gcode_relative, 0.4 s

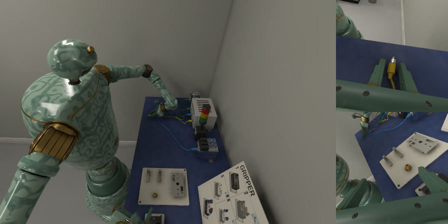R 318 -323 126, 24 83 -50, 88 -40 -24, 110. L 314 339 15, -77 9 -63, 12 99 0, 29. Base. Camera 418 -552 835, 2 75 -66, 100 0 3

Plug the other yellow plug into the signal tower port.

T2 G91 G1 X0.5 Y0.3 Z5.6 A-0.1 B0.2 C-0.1 S0.3
